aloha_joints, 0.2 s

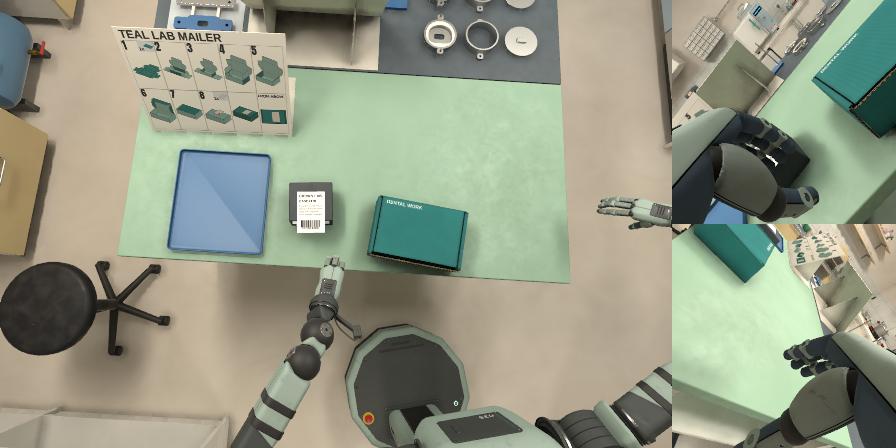R joints 128 58 15 48 -10 -76 -87, 529 -500 992, 10 15 -98, 56 81 18, 81, tips 13 -11 103, 18 89 104, 3 90 105, -11 90 102. L joints 144 70 40 127 36 13 -57, 499 240 989, 25 -14 -96, -91 30 -28, 36, tips 12 -15 104, 17 -63 105, 4 -63 105, -11 -64 102. Torso joints 687. Base. Camera 453 266 1964, 17 -4 -98, -15 -99 1
[2.508, 1.225, 0.705, 2.210, 0.625, 0.227, -1.000, 0.44, 0.012, -0.015, 0.104, 0.017, -0.063, 0.105, 0.004, -0.063, 0.105, -0.011, -0.064, 0.102, 2.226, 1.011, 0.256, 0.834, -0.174, -1.324, -1.520, 1.00, 0.013, -0.011, 0.103, 0.018, 0.089, 0.104, 0.003, 0.090, 0.105, -0.011, 0.090, 0.102, 0.687, 0.000, 0.000, 0.000]

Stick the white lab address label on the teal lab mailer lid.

[2.526, 1.337, 0.698, 2.132, 0.555, 0.088, -1.193, 0.44, 0.013, -0.015, 0.104, 0.017, -0.063, 0.105, 0.004, -0.063, 0.105, -0.011, -0.064, 0.102, 2.259, 1.008, 0.224, 0.848, -0.170, -1.317, -1.517, 1.00, 0.012, -0.011, 0.103, 0.018, 0.089, 0.104, 0.003, 0.089, 0.105, -0.011, 0.090, 0.103, 0.687, 0.000, 0.000, 0.000]
